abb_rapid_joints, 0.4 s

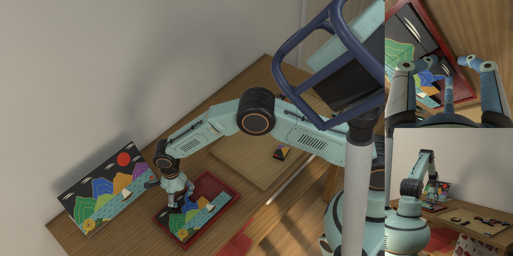R joints -36 51 73 -6 50 99, 482 361 30, 0 0 -100, 51 -86 0, 46, tips 0 -33 146, 25 14 145, -27 16 146. Torso joints 278. Base. Camera -226 748 1221, 56 -40 -73, -69 -71 -13
MoveAbsJ [-35.6,50.5,73.5,-5.9,49.8,98.6], vmax, fine, tool0;
g_MoveTo 45.9;
Set_thumb [0.0,-32.9,146.3];
Set_index [24.6,14.2,145.1];
Set_middle [-27.1,16.0,146.2];
Set_torso [277.6];
Set_base [0.0,0.0,0.0];

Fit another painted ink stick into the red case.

MoveAbsJ [-35.5,50.4,73.6,-5.6,49.6,98.3], vmax, fine, tool0;
g_MoveTo 50.4;
Set_thumb [0.0,-36.6,146.5];
Set_index [27.6,15.7,145.1];
Set_middle [-30.4,17.8,146.4];
Set_base [0.0,-0.2,0.0];
